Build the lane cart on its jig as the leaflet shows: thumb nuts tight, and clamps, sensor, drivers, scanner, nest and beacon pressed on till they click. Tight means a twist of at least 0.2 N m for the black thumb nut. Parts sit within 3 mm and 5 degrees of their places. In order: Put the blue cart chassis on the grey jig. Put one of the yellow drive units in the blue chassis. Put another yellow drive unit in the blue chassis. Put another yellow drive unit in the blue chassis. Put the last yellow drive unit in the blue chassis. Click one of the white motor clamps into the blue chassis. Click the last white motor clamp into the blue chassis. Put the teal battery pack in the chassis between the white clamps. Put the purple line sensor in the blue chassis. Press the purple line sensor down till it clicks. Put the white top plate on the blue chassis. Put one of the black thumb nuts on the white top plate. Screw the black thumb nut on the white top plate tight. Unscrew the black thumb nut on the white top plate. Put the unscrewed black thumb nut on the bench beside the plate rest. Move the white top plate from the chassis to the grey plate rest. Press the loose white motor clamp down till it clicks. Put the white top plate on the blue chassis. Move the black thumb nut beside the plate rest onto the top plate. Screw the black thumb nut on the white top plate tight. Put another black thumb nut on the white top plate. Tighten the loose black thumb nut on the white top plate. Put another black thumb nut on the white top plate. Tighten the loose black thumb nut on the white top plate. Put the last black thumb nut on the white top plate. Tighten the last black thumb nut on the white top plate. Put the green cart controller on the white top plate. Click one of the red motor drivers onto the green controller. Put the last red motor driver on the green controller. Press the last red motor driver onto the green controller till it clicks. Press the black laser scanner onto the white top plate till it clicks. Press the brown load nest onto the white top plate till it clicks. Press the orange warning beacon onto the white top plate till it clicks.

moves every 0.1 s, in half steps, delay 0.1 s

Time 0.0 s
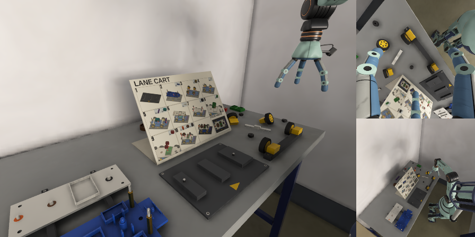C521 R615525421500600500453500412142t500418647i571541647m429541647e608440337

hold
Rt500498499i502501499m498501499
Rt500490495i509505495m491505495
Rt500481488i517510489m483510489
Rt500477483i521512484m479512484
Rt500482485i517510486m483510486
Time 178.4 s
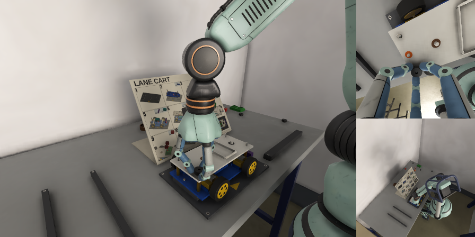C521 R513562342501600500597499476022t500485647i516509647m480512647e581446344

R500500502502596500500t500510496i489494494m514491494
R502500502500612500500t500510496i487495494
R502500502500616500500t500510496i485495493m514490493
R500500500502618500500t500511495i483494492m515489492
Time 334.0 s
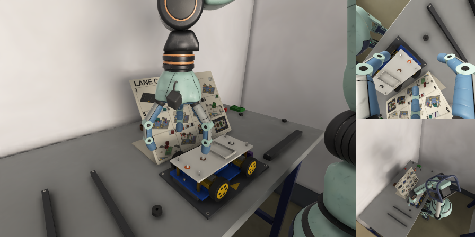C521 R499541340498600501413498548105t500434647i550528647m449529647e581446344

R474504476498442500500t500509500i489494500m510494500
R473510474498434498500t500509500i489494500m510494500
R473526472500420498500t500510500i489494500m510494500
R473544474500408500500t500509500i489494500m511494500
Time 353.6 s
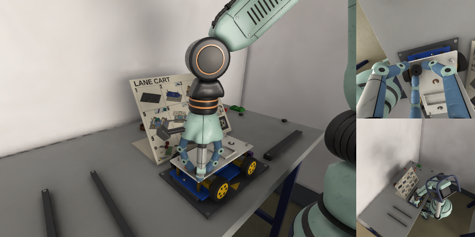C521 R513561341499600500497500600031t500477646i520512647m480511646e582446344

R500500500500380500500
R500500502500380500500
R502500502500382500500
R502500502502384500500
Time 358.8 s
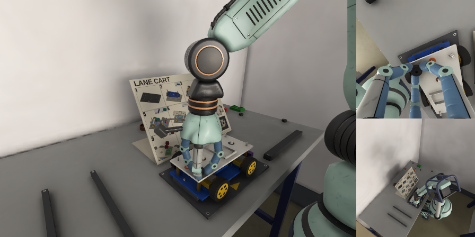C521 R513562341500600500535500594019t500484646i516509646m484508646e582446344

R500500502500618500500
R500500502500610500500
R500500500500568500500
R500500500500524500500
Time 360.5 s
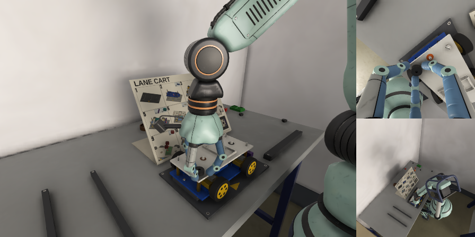C521 R513561341500600500530500595031t500477646i520512646m479511647e582446344

R502500500500380500500t500499500
R500500500500382500500
R500500500500384500500
R502500502500384500500
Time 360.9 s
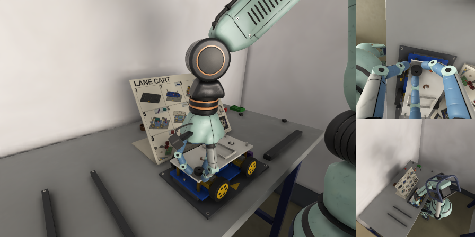C521 R514561341499600500454500589032t500476646i521512646m479511647e582446344

R502500502500384500500
R500500502500382500500
R500500502500382500500
R500500502500382500500
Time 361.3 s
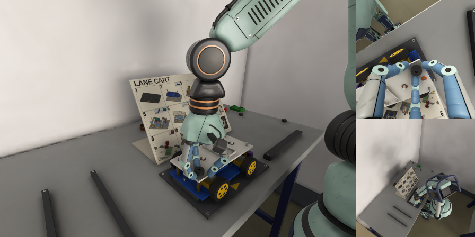C521 R514561341499600500402499520032t500476646i521512646m479511647e582445344

R500500502502380500500
R500500502502382500500
R498500500500382498500
R498500500500384498500
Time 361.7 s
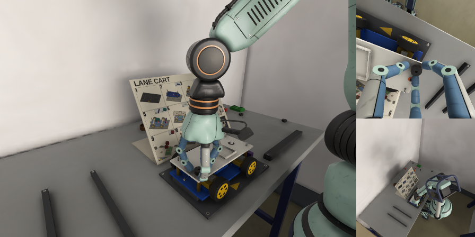C521 R514561342499600500423499436032t500476646i521512646m479511647e582445344

R498500502500382500500
R498500502500382500500
R498500500502382500500
R498500498502382500500
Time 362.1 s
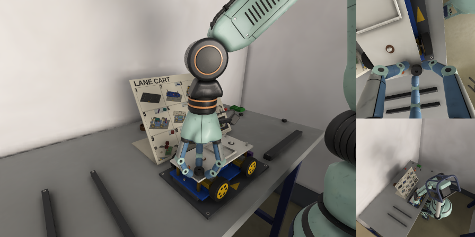C521 R513561342500600500501500400032t500476646i521512646m479511647e582446344

R500500498500384500500
R500500500500384500500
R498500500500380500500
R498500498500388500500
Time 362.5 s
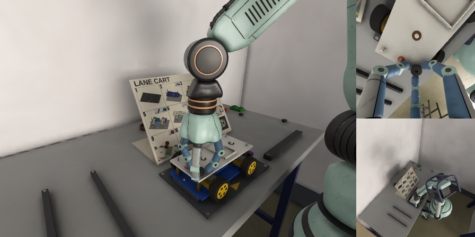C521 R513561342500600500578500438032t500476646i521512646m479511647e582446344

R500500498500430500500
hold
R500500500500496500500
hold
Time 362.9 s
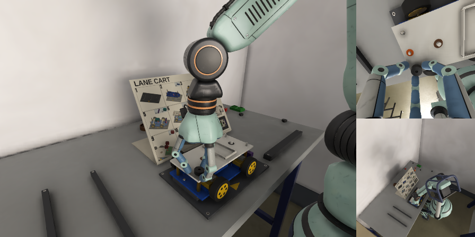C521 R513561341500600500599500486032t500476646i521512646m479511647e581446344

hold
R500500500500506500500t500504500i496498500m506498499
R500500500500508500500
R500500500500508500500t500504500i496498500
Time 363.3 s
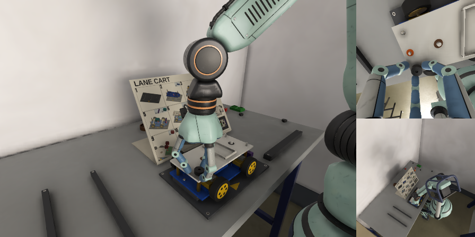C521 R513561341500600500599500485030t500477646i520511646m480511647e581446344

R500500500500510500500t500504500i498499500m502499500
R500500500500514500500t500504500i500501500m499500500
R500500500500524500500t500504501i500501500
R500502502500560500500t500504501
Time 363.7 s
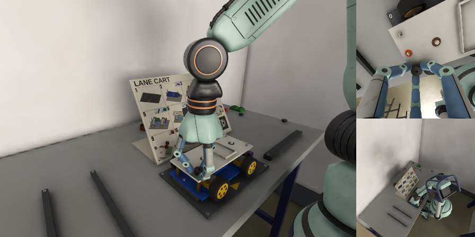C521 R513561341500600500597500477023t500482646i518510647m483510647e581446344

R502502502500596500500t500502499i494497498m505497498
R502500500500612500500t500506496i488493495m511494495
R502500500500616500500t500510493i483490491m516491492
R502500502500618500500t500512494i483491491m516491492
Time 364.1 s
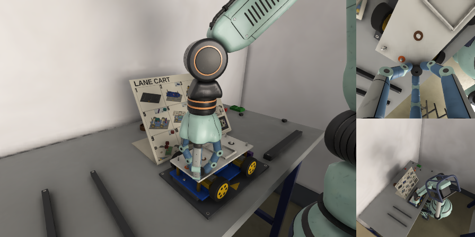C521 R513562342500600500556500417020t500484646i517509646m484509646e581446344

R502498500500616500500t500512494i483492491m515491492
R502498500500618500500
R502498500500616500500
R502498498500618500500
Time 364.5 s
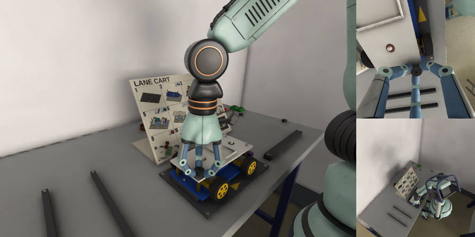C521 R513562342500600500483500402019t500484646i517508646m484509646e582446344

R502498498500620502500
R502498498500618502500
R502498498500616500500
R500500498498618500500
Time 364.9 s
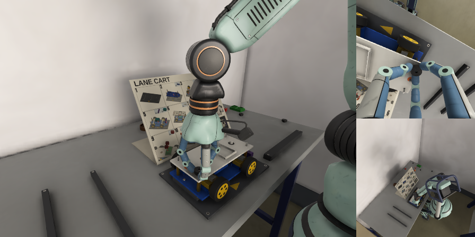C521 R514562342499600500413499451019t500484646i516508646m484509646e582446344

R500500498498616500500
R500498498500618500500
R499498496500618500500
R498498498500618500500
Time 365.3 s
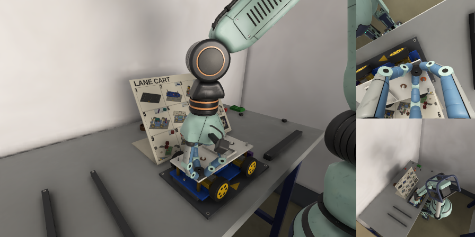C521 R514562341500600500407500537019t500484646i516509646m484509646e582446344

R498500498500618500500i485492492
R498500498500616502500
R498498498500616502500
R498498500500618500500
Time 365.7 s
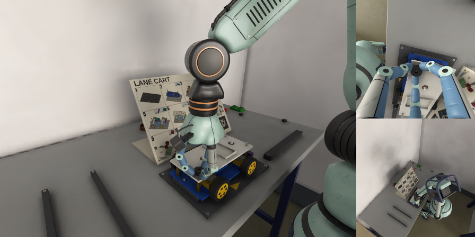C521 R514562341500600500470500595019t500484646i516509646m484509646e582446344

R496500499500618500500
R498500500500616502500
R498498500500618502500
R498498502498616500500
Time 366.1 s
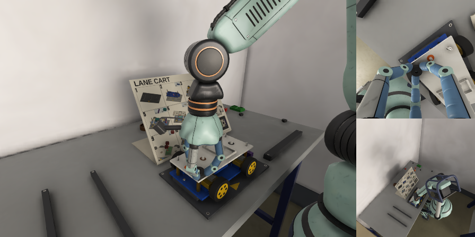C521 R513562341499600500555500583019t500484646i516509646m484509646e581446344

R498500502500610500500
R500500500500568500500
R500498500500524500500
R500498500500504500500
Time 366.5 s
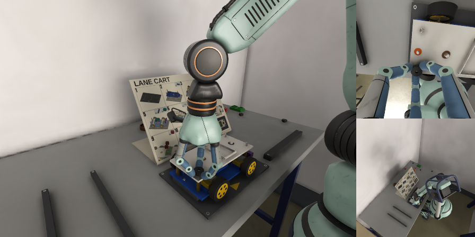C521 R513562341500600500597500526019t500484646i517508646m485509646e581446344

hold
Rt500509496i488494494m511493494
R500500500500496500500t500503498i496498498m504498498
R500500500500492500500t500499500i501501500m499501500
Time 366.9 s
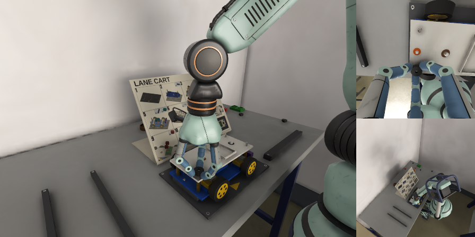C521 R513562341500600500597500525019t500484646i517509646m484509646e581446344

R500498500500486500500t500497500i503501500m497502500
R500500500500476500500t500496500i504502500m496502500
R500500498500440500500
R502500498500404500500t500496500i501501500
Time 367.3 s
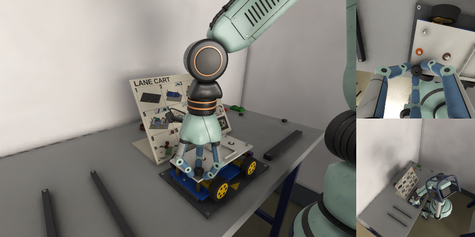C521 R513562341500600500591500541027t500480646i520510646m481511646e581446344

R502500498500388500500i500501500m499501500
R502500500500384500500
R502500500500382500500t500499500
R502500500500382500500
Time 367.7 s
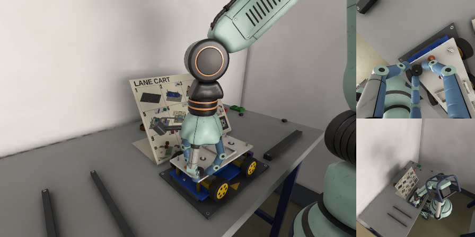C521 R513562341500600500530500595031t500477646i521511647m480512646e581446344

R500500500500382500500
R500500500500384500500
R502500500500380500500
R502500500500384500500
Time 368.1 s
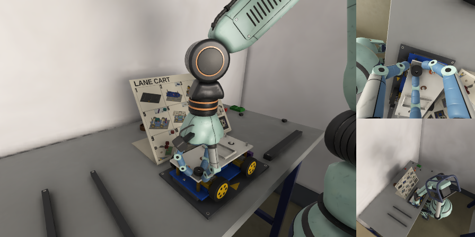C521 R513562341500600500444500583031t500477646i521512647m480512646e582446344

R502500502500384500500
R500500502500384500500
R500500502500382500500
R500500502502382500500
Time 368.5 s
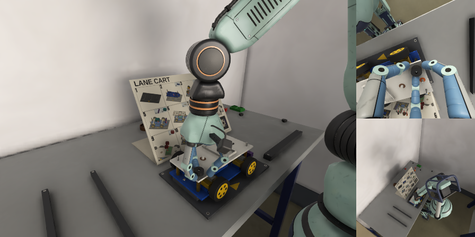C521 R514562341499600500400499510031t500477646i521512647m480512646e582446344

R500500502502382500500
R500500502500384498500
R498500502500382498500
R498500502500380500500
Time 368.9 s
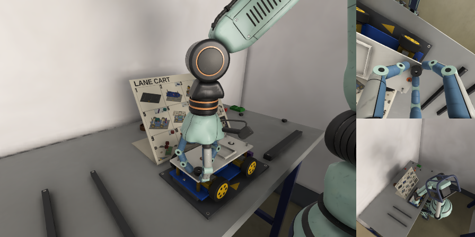C521 R514562342500600500430500429031t500477646i521512647m480512646e582446344

R498500500500382500500
R498500500500382500500
R498500500500384500500
R498500500502392500500
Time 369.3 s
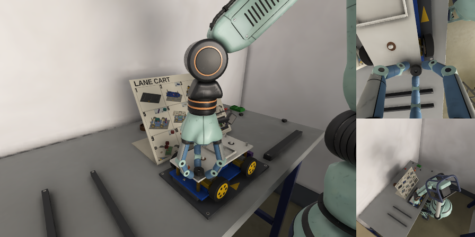C521 R513562342500600500512500401031t500477646i521512647m480512646e581446344

R500500500502432500500
R500500500500474500500
R500500500
hold
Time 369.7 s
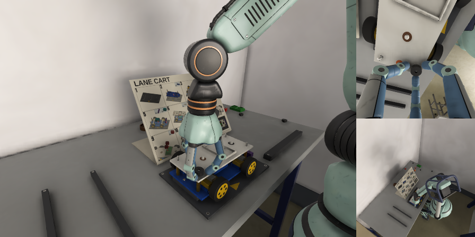C521 R513562342500600500551500414031t500477646i521512647m480512646e581446344

Rt500504500i496498500m504498500
R500500500500504500500
R500500500500508500500i496498500
R500500500500510500500t500504500i496498500m504498500
R500500500500510500500t500504501i499500500
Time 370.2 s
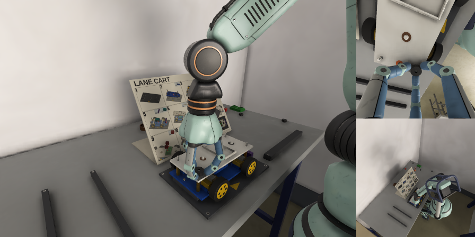C521 R513562342500600500548500412024t500480646i518510647m483510646e581446344

R500500500500512500500m499500500
R500500500500522500500t500509495i485492492m514492492
R502500500500556500500t500518489i473485483m525485484
R502500500500592500500t500520487i471484480m527484481
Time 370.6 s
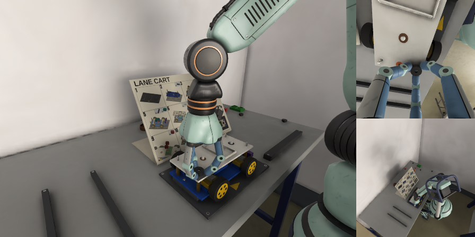C521 R513562342500600500532500405019t500483646i516509646m485509646e581446344

R502500500500606500500t500521488i471484480m527484481
R502500500500608500500t500523485i468483476m530482477
R502498498500610500500t500526483i466482472m532480473
R502498498500610500500t500527482i464481470m534479471
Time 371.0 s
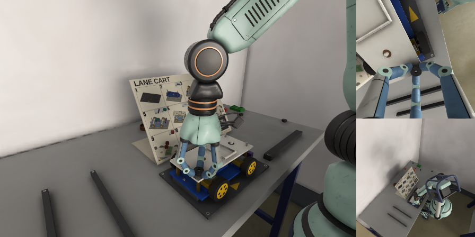C521 R513562342500600500464500407018t500484645i516508646m485509646e581446344

R502500498500612502500
R502498498500608502500t500526483i465481471
R500498498500612500500
R500498498498610500500
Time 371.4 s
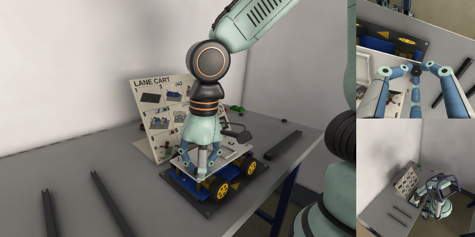C521 R514562341499600500404499473017t500485645i515508646m485509645e582446344

R500498498498610500500
R500498498500606500500
R500498498500580500500
R500498498500554500500
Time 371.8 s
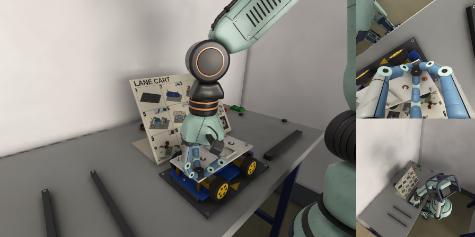C521 R514562341500600500410500544017t500485645i515508646m486509645e582446344

R500498498500544500500
R500498498500540500500
R500498498500540500500
R498498498500542500500
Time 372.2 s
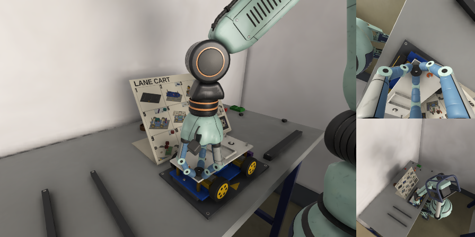C521 R514562341500600500432500574017t500485645i515508646m486509645e582446344

R498498498500542500500
R498498498500540500500
R500498498500540500500
R500498498500542502500i464482471
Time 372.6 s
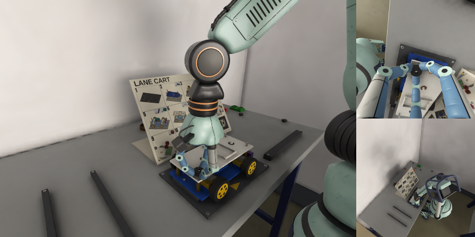C521 R513562341500600500458499591017t500485645i515508646m486509645e581446344

R498498498500542502500
R498498498498542500500
R498498500498540500500
R500498500500542500500
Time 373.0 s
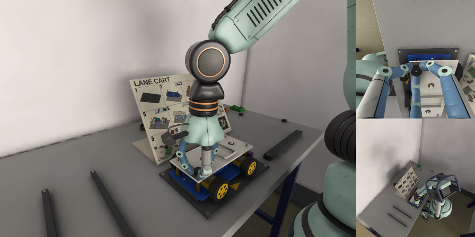C521 R513562341499600500489500599017t500485645i516508646m486510645e581446344

R500498500500542500500i463483470m532477471
R498498500500540500500
R498498500500540500500i462485471m530476472
R500498500500542500500
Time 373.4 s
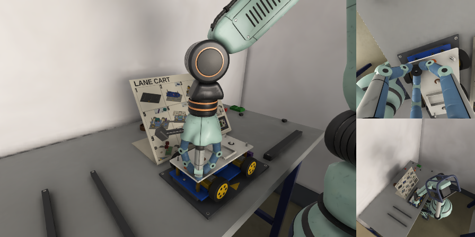C521 R513562341499600500520500598017t500485645i517507646m487511645e581446344

R500498500500542500500
R500498500500540500500i461486471m530475472
R500498500500532500500
R500498500500520500500i459489470m528473473
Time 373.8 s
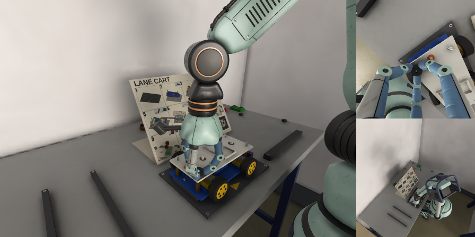C521 R513562341500600500548500588017t500485645i518505646m489512645e581446344

R500500500500498500500
hold
Rt501526483i458490470m527472473
hold
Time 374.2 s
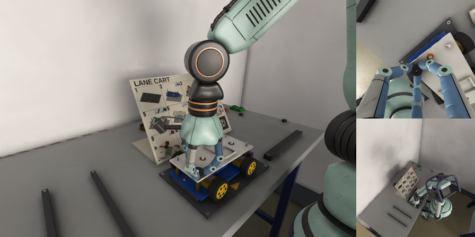C521 R513562341499600500551500586017t500485645i518505646m489512645e581446344

hold
Rt501523486i462487473m524474477
Rt500510495i483494492m512489493
R500498500t500499500i500501500m500501500
Rt500498500i502502500m498501500
Rt500496500i503503500m496502500
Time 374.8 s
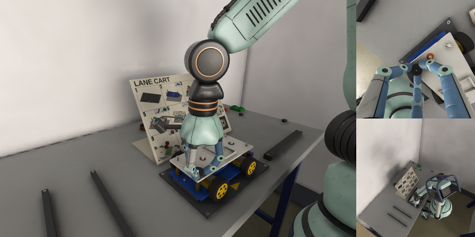C521 R513562341500600500551500586021t500483645i520506647m488513646e581446344

hold
hold
Rt500499500i500502500m497500500
Rt500498501i499503500m496499501
Rt500497501i499503500m496498501
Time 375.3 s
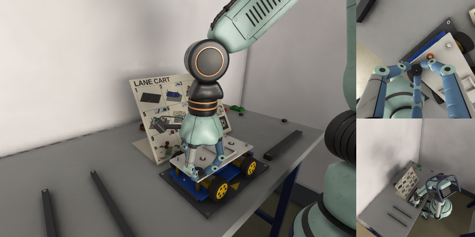C521 R513562341500600500552500586027t500479645i522508647m484514646e581446344

Rm497499501
R500496500m498499500
R500494500i500501500
R503476505m499500500
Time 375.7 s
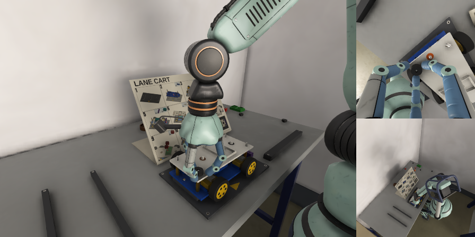C521 R513562341500600500552500586031t500477646i521511647m481512646e582446344

R506454511
R519444537
R535444568
R546460593
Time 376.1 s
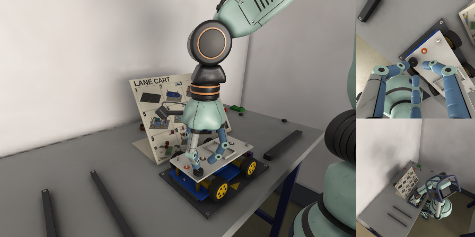C521 R515553345499600500552500586031t500476646i521512647m480512646e589445343

R554478607500498498500
R557490612
R558492616
R560494618
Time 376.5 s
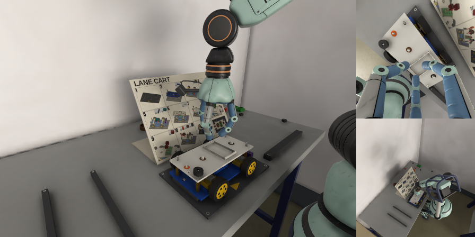C521 R528547370499600499551501586031t500476646i521512647m480512646e597444337

R558494616
R558496618502498498500
R558498616
R558500616
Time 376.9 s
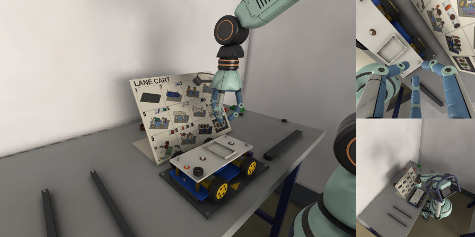C521 R539545392499600499550501586031t500476646i521512647m480512646e592444336

R560504616
R558508616
R558512616
R560516616502498498500
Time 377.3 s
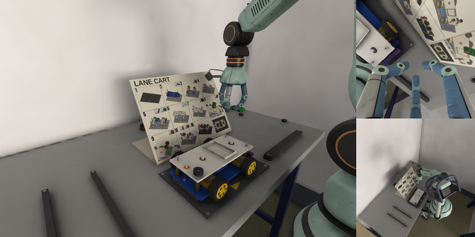C521 R551546417499600499550501587031t500476646i521512647m480512646e584446346

R560518616
R557522613
R558526616
R559528614
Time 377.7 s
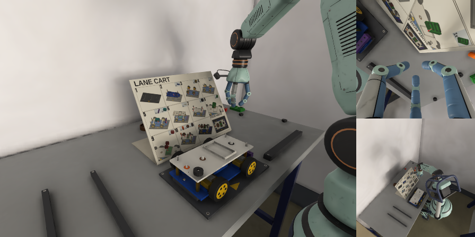C521 R564549442499600499549501587031t500476646i521512647m480512646e581452365

R559528614
R558528616502498498500
R557528613
R559532614
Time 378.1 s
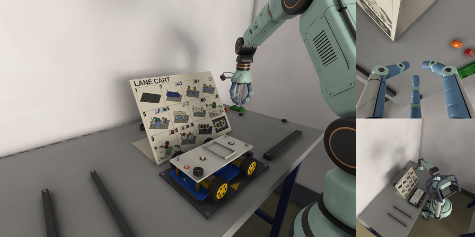C521 R576554466499600499549501587031t500476646i521512647m480512646e583463385

R557536612
R546544593
R533550568
R520544541
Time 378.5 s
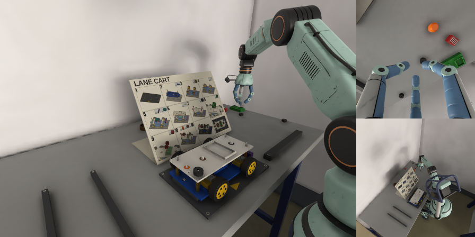C521 R588561489500600499548501587031t500476646i521512647m480512646e588481405

R509532516
R501518504
hold
R500502500500498500500
